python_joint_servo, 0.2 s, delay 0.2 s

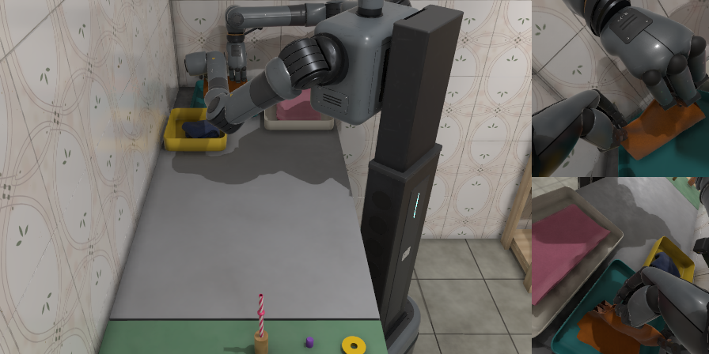R joints 66 37 -61 76 85 -88 -83, 623 -128 926, 28 -32 -90, -59 68 -43, 0, tips 16 45 120, 24 57 124, 6 57 124, -13 53 121. L joints 44 20 -41 75 52 -34 -11, 712 -46 923, 29 -32 -90, -59 68 -43, 0, tips 17 -41 122, 24 -55 124, 6 -55 124, -13 -50 121. Torso joints 689. Base. Camera -612 1156 1734, 54 -62 -58, -75 -66 0
right.servo_j([1.145, 0.649, -1.060, 1.328, 1.492, -1.544, -1.446])
right.gripper.move(0.000)
right.move_thumb(0.016, 0.045, 0.120)
right.move_index(0.024, 0.057, 0.124)
right.move_middle(0.006, 0.057, 0.124)
right.move_ring(-0.013, 0.053, 0.121)
left.servo_j([0.760, 0.341, -0.707, 1.307, 0.905, -0.587, -0.187])
left.gripper.move(0.000)
left.move_thumb(0.017, -0.041, 0.122)
left.move_index(0.024, -0.055, 0.124)
left.move_middle(0.006, -0.055, 0.124)
left.move_ring(-0.013, -0.050, 0.121)
torso.move(0.689)
base.move(0.000, 0.000, 0.000)

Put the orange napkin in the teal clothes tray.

right.servo_j([1.094, 0.622, -1.061, 1.356, 1.496, -1.505, -1.419])
right.move_thumb(0.020, 0.063, 0.111)
right.move_index(0.024, 0.043, 0.118)
right.move_middle(0.006, 0.049, 0.120)
right.move_ring(-0.013, 0.053, 0.120)
left.servo_j([0.700, 0.387, -0.718, 1.368, 0.885, -0.629, -0.172])
left.move_thumb(0.021, -0.065, 0.110)
left.move_index(0.023, -0.039, 0.117)
left.move_middle(0.006, -0.047, 0.120)
left.move_ring(-0.013, -0.051, 0.121)
